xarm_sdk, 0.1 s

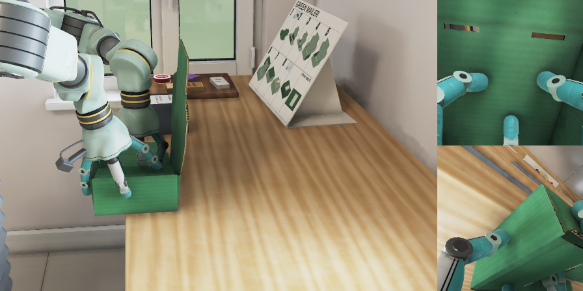R 474 -133 837, 26 20 -94, -15 98 16, 97, tips 0 -10 147, 68 41 148, -70 38 148. L 505 34 796, 1 0 -100, 82 58 1, 59, tips 0 41 146, 32 -17 144, -32 -17 145. Base. Camera 495 -1341 1355, 12 93 -34, 99 -13 0
right.set_servo_cartesian([474.0, -133.4, 836.8, 170.3, 16.6, -174.2])
right.set_gripper_position(580)
right.move_thumb(0.0, -10.3, 147.0)
right.move_index(67.6, 41.4, 147.8)
right.move_middle(-70.3, 38.0, 147.5)
left.set_servo_cartesian([505.2, 34.0, 795.9, 179.4, 0.2, 125.3])
left.set_gripper_position(355)
left.move_thumb(0.0, 40.9, 145.8)
left.move_index(31.7, -16.9, 144.5)
left.move_middle(-31.9, -17.1, 144.6)
base.move(0.0, 0.0, 0.0)

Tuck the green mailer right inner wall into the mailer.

right.set_servo_cartesian([472.1, -133.8, 830.2, 172.4, 14.1, -176.7])
right.set_gripper_position(561)
right.move_thumb(0.0, -10.3, 147.1)
right.move_index(66.5, 41.9, 147.9)
right.move_middle(-68.2, 34.7, 149.0)
left.set_servo_cartesian([502.7, 34.2, 785.5, 180.0, -0.2, 125.0])
left.set_gripper_position(423)
left.move_thumb(0.0, 43.4, 146.5)
left.move_index(37.3, -22.0, 146.4)
left.move_middle(-37.4, -21.2, 146.3)
base.move(-0.1, 0.1, 0.0)
